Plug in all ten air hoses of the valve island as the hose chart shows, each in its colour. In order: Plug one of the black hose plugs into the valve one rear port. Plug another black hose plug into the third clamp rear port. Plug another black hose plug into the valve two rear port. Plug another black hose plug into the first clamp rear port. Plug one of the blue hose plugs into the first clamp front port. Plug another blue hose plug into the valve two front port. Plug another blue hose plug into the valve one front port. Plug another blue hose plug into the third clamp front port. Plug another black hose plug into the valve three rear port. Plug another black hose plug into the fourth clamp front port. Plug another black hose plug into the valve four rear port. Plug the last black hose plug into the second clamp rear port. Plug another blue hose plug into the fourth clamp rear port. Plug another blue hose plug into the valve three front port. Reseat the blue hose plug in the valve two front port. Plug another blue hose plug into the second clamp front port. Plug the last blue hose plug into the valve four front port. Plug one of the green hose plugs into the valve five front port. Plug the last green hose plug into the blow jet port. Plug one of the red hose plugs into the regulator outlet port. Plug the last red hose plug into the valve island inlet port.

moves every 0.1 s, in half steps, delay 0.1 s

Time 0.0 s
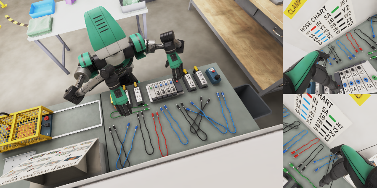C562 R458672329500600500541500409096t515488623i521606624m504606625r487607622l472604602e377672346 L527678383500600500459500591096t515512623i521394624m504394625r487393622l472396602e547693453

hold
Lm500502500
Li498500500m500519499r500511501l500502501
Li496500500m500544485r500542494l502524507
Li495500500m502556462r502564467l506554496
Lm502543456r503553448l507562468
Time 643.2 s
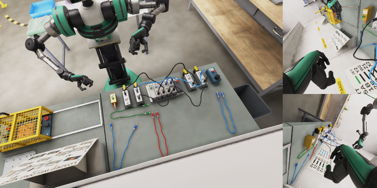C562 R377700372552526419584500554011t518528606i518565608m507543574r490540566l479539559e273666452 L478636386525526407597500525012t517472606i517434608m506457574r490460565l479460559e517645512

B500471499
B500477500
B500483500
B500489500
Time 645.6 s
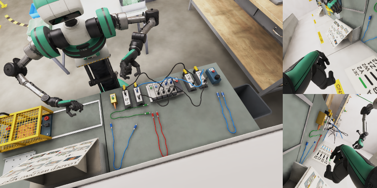C562 R373700325559525424579500561011t518528606i518565608m507543574r490540566l479539559e262666396 L472636348532526409594500534012t517472606i517434608m506457574r490460565l479460559e500645476

R502500496505506497500
R505498494509512492500
R510498493514518488500
R513496494516524484500
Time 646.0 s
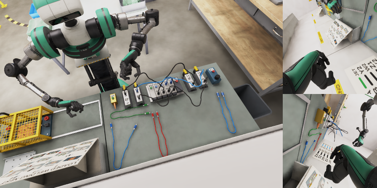C562 R374700324555527421583493555011t518528606i518565608m507543574r490540566l479539559e263668396 L472637347532526409594500534012t517472606i517434608m506457574r490460565l479460559e500645476

R517496493519526482500
R520498491519526482500
R523496491519526482500
R524496493520526484500
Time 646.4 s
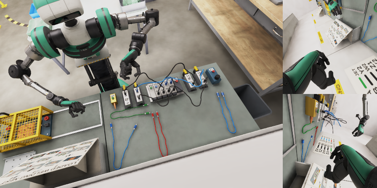C562 R377699322544532416590476538011t518528606i518565608m507543574r490540566l479539559e265673396 L472637347532526409594500534012t517472606i517434608m506457574r490460565l479460559e500645476

R524494493520526484500
R526494492517526483500
R529496492517528483500
R530496491519528482500
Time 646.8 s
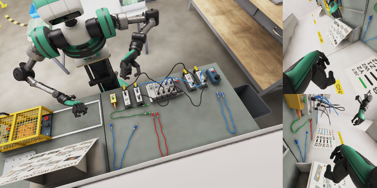C562 R382699320532539414591462516011t518528606i518565608m507543574r490540566l479539559e270679395 L472636347532526409594500534012t517472606i517434608m506457574r490460565l479460559e500645476

R530494491520526484500
R533494492521522485500
R533492492526518489500
R536492492531512493500
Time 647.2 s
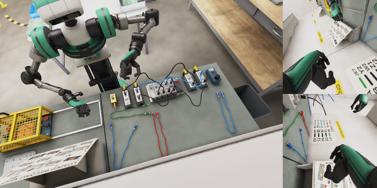C562 R388698318523550417588452495011t518528606i518565608m507543574r490540566l479539559e278686391 L472636348532526409594500534012t517472606i517434608m506457574r490460565l479460559e500645476

R540492494537508497500
R545492495537506497500
R551492496537506497500
R555492498537506497500
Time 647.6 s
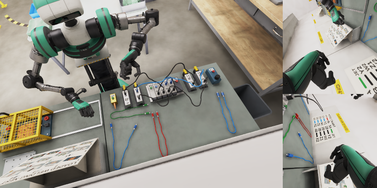C562 R397698318520569430586453478011t518528606i518565608m507543574r490540566l479539559e286685381 L472636347532526409594500534012t517472606i517434608m506457574r490460565l479460559e500645476

R558492499537506497500
R560492499537506497500
R562492498537506497500
R562494498535506498500
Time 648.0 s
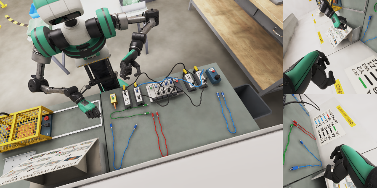C562 R409697318519584449583459463011t518528606i518565608m507543574r490540566l479539559e300685373 L472636347532526409594500534012t517472606i517434608m506457574r490460565l479460559e500645476

R563496495535506498500e573492469
R565496496535506498500
R569496494533498502500
R571496494532490507500
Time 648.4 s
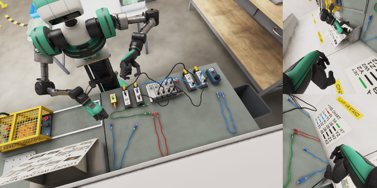C562 R422697318518594471582469452011t518528606i518565608m507543574r490540566l479539559e316683367 L472636347532526409594500534012t517472606i517434608m506457574r490460565l479460559e500645476

R573496493531484510500
R576498494530484511500
R580500493530484511500
R583502493530484511500
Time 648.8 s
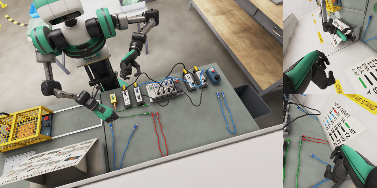C562 R438697317512599493589486457011t518528606i518565608m507543574r490540566l479539559e335675363 L472637347532526409594500534012t517472606i517434608m506457574r490460565l479460559e500645476

R577502495526486509500
R567502495522488507500
R550500495516490506500
R534500496511494505500
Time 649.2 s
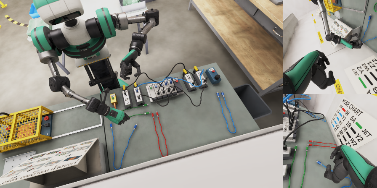C562 R451698317506599511593499464011t518528606i518565608m507543574r490540566l479539559e356663365 L473637347532526409594500534012t517472606i517434608m506457574r490460565l479460559e500645476

R515500497e525472505
hold
R498500497
hold
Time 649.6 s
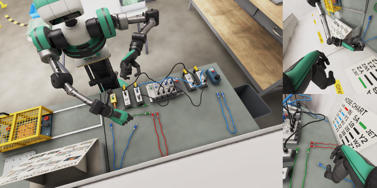C562 R453698317504599513594500465011t518528606i518565608m507543574r490540566l479539559e360659365 L472637347532526409594500534012t517472606i517434608m506457574r490460565l479460559e500645476

hold
R501502502 L501498502
R500508500e502512503
R499514498e504524502 Le501514494
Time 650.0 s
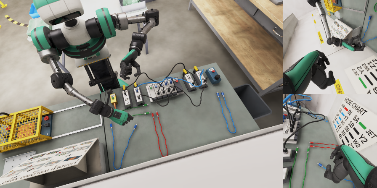C562 R453698317505599513594500465011t518528606i518565608m507543574r490540566l479539559e360660366 L473636348532526409594500534012t517472606i517434608m506457574r490460565l479460559e500645476

R499522498502500499500e503536501 L499498498e503524491
R500528500e502542499 L499498498e503530486
R500532500e501548497 L500496500e504534485
R500534500e501554494 Le505540482
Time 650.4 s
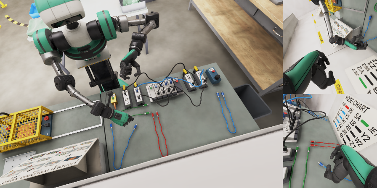C562 R453704317505599513594500465011t518528606i518565608m507543574r490540566l479539559e360668366 L472636347532526409594500533012t517472606i517434608m506457574r490460565l479460559e501651474

R500540500e501560494 Le506548477
R500542500e501562494 Le505550472
R500544500e501562494 Le507548471
R500544500e500562493 Le506546469
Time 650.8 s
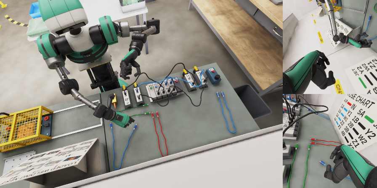C562 R453713317505599513594500465011t518528606i518565608m507543574r490540566l479539559e360681365 L473636347532526409594500533012t517472606i517434608m506457574r490460565l479460559e502660469

R500544500e502562492 Le506548467
R500544500e502562492 Le507548464
R498540501e502562492 Le505548462
R498536501e502560492 Le505544462
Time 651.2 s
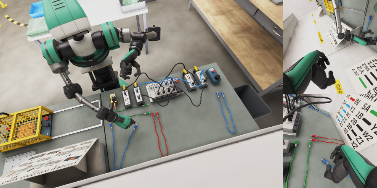C562 R453722317505599513594500465011t518528606i518565608m507543574r490540566l479539559e360693363 L473636348532526409594500534012t517472606i517434608m506457574r490460565l479460559e503670462

R500530500e503556491 Le504542461
R500526500e503548491 L500500500e505536465
R500518500e503538493 Le503526473
R498512501
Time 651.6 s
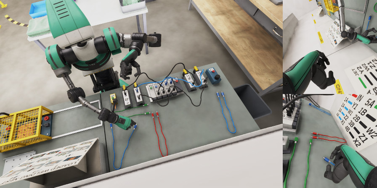C562 R453728317505599513594500465011t518528606i518565608m507543574r490540566l479539559e360703362 L473636347532526409594500534012t517472606i517434608m506457574r490460565l479460559e504677455

Re504514502 L498500501e502508492
hold
R499502503
hold
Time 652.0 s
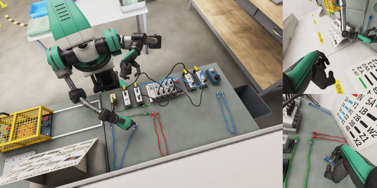C562 R453728317505599513594500465011t518528606i518565608m507543574r490540566l479539559e361705362 L472636348532526409594500534012t517472606i517434608m506457574r490460565l479460559e504678453

R500500500
hold
R502502499
R513510494500502500500
R525518487498504501500e515474494
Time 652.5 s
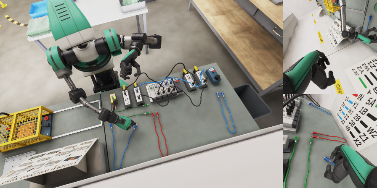C562 R454728317505599513593500464011t518528606i518565608m507543574r490540566l479539559e362704362 L472636347532526409594500534012t517472606i517434608m506457574r490460565l479460559e504678454

R532526483498506501500 L500500500
R530530479498508501500e518466495
R525538483500508500500
R520542486499510498500e512482499
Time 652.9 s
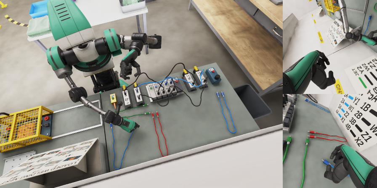C562 R460734313505599513592501460011t518528606i518565608m507543574r490540566l479539559e366698361 L473636347532526409594500534012t517472606i517434608m506457574r490460565l479460559e504678453

R511546492
R504544495499504498500e499500498
R500536500500502500500
R499518498
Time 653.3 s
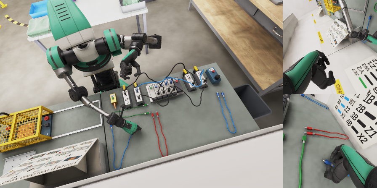C562 R462743312505599512590500457011t518528606i518565608m507543574r490540566l479539559e367697362 L473636347532526409594500534012t517472606i517434608m506457574r490460565l479460559e504678453

R500506500
hold
hold
hold
R498502501e494496495
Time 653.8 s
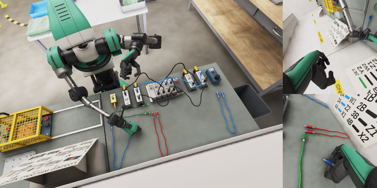C562 R462744312506599512590500457011t518528606i518565608m507543574r490540566l479539559e367697362 L473636347532526409594500534012t517472606i517434608m506457574r490460565l479460559e504678453

R498504501
R499506498
R500508500502500499500
R500508500e497498495
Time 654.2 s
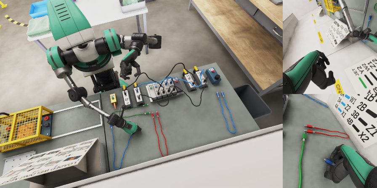C562 R462745312506599512590500457011t518528606i518565608m507543574r490540566l479539559e366697361 L472636347532526409594500534012t517472606i517434608m506457574r490460565l479460559e504678453

hold
hold
hold
hold
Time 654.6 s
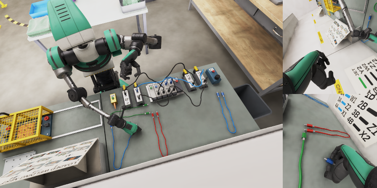C562 R462746312506599513590500457011t518528606i518565608m507543574r490540566l479539559e366697360 L473636347532526409594500534012t517472606i517434608m506457574r490460565l479460559e504679453

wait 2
Rt500502500i500498500
Rt500505500i500495500
hold
Ri501495500
Rt500502500i501495500
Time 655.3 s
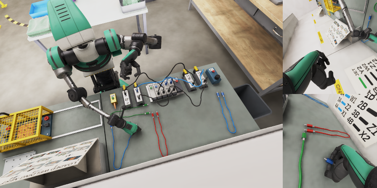C562 R462746312506599513590500457005t518532607i518561608m507543574r490540566l479539559e366697361 L473636347532526409594500534012t517472606i517434608m506457574r490460565l479460559e504679453

Rt500499499i500498499
Rt501506496i501492495m500500498r500500498l500500498
Rt502513493i503488492m500500497r500500497l501500497
Rt502515492i503487492m500500497
